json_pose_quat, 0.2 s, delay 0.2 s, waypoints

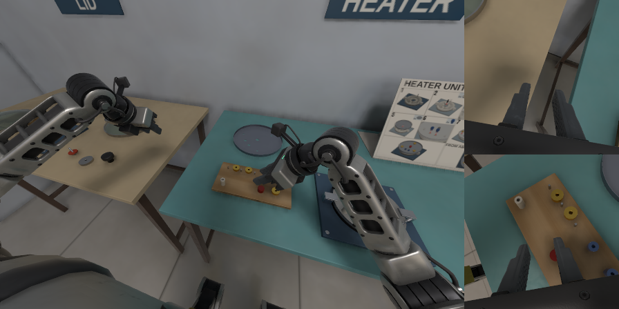R 407 23 903, 17 55 -81, 96 -29 0, 32. L 452 402 955, 57 9 -82, 16 -99 0, 30. Base. Head 17 44. Camera 118 24 1256, 69 21 -70, 29 -96 0
{"right": {"position": [0.407, 0.023, 0.903], "rotation": [0.181, -0.766, -0.566, -0.245], "gripper": 0.032}, "left": {"position": [0.452, 0.402, 0.955], "rotation": [0.025, -0.951, -0.077, -0.299], "gripper": 0.030}, "base": [0.000, 0.000, 0.000], "head": [0.293, 0.770]}

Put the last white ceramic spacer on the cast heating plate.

{"right": {"position": [0.406, 0.111, 0.883], "rotation": [0.204, -0.719, -0.622, -0.233], "gripper": 0.033}, "left": {"rotation": [0.023, -0.952, -0.072, -0.297]}, "base": [0.000, 0.000, 0.001], "head": [0.281, 0.769]}
